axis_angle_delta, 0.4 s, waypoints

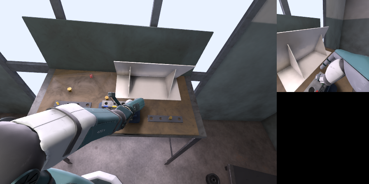R 522 -97 1008, 57 36 -74, 53 -85 0, 11, tips 15 28 124, 15 65 126, 7 42 70. Base. Camera 123 -174 1638, 59 8 -80, 25 -96 9

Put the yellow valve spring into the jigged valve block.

position: 0.0 0.0 0.0; thumb: 0.0 -0.1 0.0; index: 0.0 0.0 0.0; middle: -0.1 0.1 0.4
base: 0.0 0.0 -0.3
